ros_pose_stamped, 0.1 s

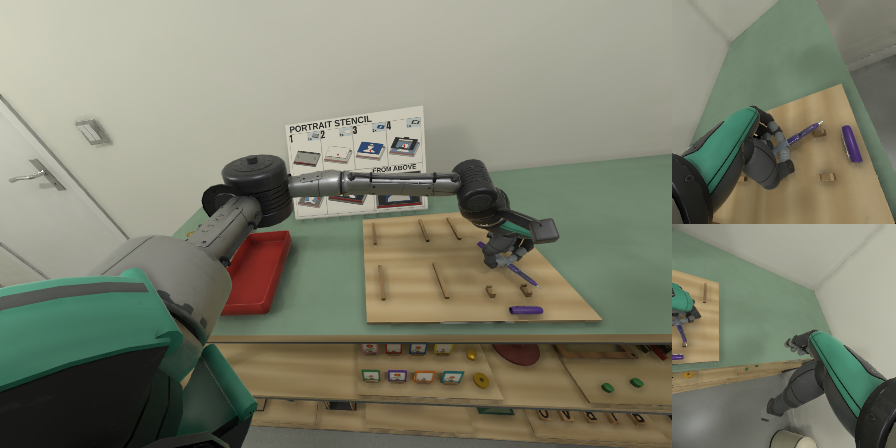R 532 -199 242, 0 0 -100, 100 0 0, 96, tips 15 -12 123, 21 106 124, 4 106 125, -13 107 122, -28 104 102. L 594 48 28, -4 -1 -100, -83 56 3, 1, tips 18 -35 106, 18 -57 107, 6 -45 64, -10 -41 57, -21 -41 52. Base. Head 41 26. Camera 168 60 407, 56 59 -58, 64 -76 -15
right_pose: {position: {x: 0.5319, y: -0.1989, z: 0.2415}, orientation: {x: -0.707, y: -0.707, z: 0.001, w: 0.001}}
right_gripper: {position: 0.0960}
right_thumb: {thumb_x: 0.0150, thumb_y: -0.0120, thumb_z: 0.1231}
right_index: {index_x: 0.0211, index_y: 0.1057, index_z: 0.1242}
right_middle: {middle_x: 0.0040, middle_y: 0.1062, middle_z: 0.1253}
right_ring: {ring_x: -0.0125, ring_y: 0.1067, ring_z: 0.1216}
right_little: {little_x: -0.0282, little_y: 0.1044, little_z: 0.1022}
left_pose: {position: {x: 0.5937, y: 0.0484, z: 0.0280}, orientation: {x: 0.472, y: -0.882, z: -0.005, w: 0.018}}
left_gripper: {position: 0.0014}
left_thumb: {thumb_x: 0.0178, thumb_y: -0.0347, thumb_z: 0.1063}
left_index: {index_x: 0.0185, index_y: -0.0574, index_z: 0.1073}
left_middle: {middle_x: 0.0062, middle_y: -0.0448, middle_z: 0.0642}
left_ring: {ring_x: -0.0104, ring_y: -0.0415, ring_z: 0.0575}
left_little: {little_x: -0.0214, little_y: -0.0411, little_z: 0.0523}
base: {forward: 0.0000, left: 0.0000, turn_left: 0.000}
head: {pan: 0.715, tilt: 0.460}

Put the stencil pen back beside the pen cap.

right_pose: {position: {x: 0.5320, y: -0.1988, z: 0.2416}, orientation: {x: -0.707, y: -0.707, z: 0.000, w: 0.001}}
right_thumb: {thumb_x: 0.0149, thumb_y: -0.0119, thumb_z: 0.1231}
left_pose: {position: {x: 0.5883, y: 0.0439, z: 0.0281}, orientation: {x: 0.540, y: -0.841, z: -0.010, w: 0.024}}
left_gripper: {position: 0.0000}
left_thumb: {thumb_x: 0.0184, thumb_y: -0.0383, thumb_z: 0.1050}
left_index: {index_x: 0.0193, index_y: -0.0549, index_z: 0.1060}
left_middle: {middle_x: 0.0062, middle_y: -0.0449, middle_z: 0.0642}
left_ring: {ring_x: -0.0107, ring_y: -0.0417, ring_z: 0.0572}
left_little: {little_x: -0.0209, little_y: -0.0410, little_z: 0.0522}
head: {pan: 0.713, tilt: 0.460}
